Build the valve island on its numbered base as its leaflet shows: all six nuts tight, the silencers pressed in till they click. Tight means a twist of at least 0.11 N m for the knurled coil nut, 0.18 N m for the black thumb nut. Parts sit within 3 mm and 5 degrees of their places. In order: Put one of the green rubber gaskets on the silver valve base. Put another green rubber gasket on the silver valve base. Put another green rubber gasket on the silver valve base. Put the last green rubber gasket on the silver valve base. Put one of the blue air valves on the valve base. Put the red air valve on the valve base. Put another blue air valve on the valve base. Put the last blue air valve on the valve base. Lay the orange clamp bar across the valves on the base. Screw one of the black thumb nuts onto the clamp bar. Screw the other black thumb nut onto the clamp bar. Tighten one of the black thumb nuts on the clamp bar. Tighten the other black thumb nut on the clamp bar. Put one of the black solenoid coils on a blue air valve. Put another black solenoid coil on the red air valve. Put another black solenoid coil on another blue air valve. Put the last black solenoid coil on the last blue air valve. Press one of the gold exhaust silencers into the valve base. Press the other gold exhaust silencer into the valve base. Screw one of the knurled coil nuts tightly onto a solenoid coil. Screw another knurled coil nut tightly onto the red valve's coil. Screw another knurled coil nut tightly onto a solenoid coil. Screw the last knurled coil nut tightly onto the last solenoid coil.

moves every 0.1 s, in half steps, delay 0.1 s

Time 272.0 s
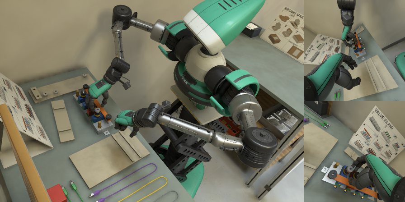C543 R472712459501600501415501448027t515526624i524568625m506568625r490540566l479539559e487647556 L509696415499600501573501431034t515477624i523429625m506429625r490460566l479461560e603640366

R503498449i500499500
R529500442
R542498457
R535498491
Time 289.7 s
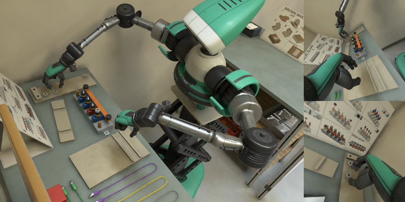C543 R417725495501600500404501471030t515524625i524569625m506569625r490540566l479539560e491651565 L509696414499600501573501431034t515477624i523429625m506429625r490460566l479461560e603640366

R500534497
R500522500
R501510501
hold
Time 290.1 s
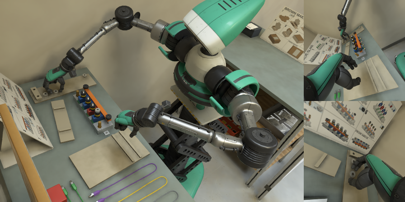C543 R417731494501600501404501471030t515524625i524569625m506569625r490540566l479539560e490652564 L509696414499600501573501431034t515477624i523429625m506429625r490460566l479461560e603640366

hold
hold
Rt500506500i500496500m500495500
hold
Rt500506500i500496500m500495500
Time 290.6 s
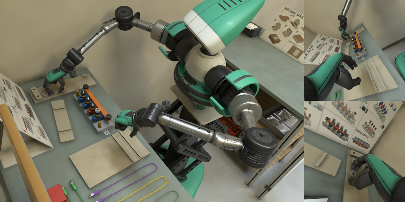C543 R417731494501600501404501471025t515527625i524567625m506567625r490540566l479539560e490652564 L509696414499600501573501431034t515477624i523429625m506429625r490460566l479461560e603640366

Rt500505500i500496500m500495500
Rt500505500i500496500m500495500
Rt500500499i500496500m500500499
Rt500503499i499500500m500498499
